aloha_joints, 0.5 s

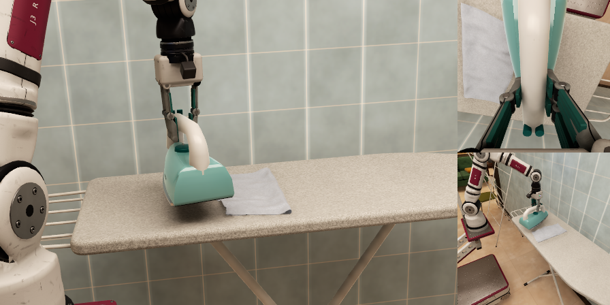R joints 25 19 -9 100 4 61 -46, 716 -260 1038, 1 0 -100, -19 98 0, 28. Torso joints 363. Camera -384 -213 1302, 95 -12 -28, -14 -99 -5
[0.438, 0.339, -0.154, 1.737, 0.062, 1.065, -0.808, 0.23, 0.363]

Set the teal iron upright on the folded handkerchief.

[0.564, 0.550, -0.205, 1.395, 0.117, 1.203, -0.796, 0.00, 0.363]
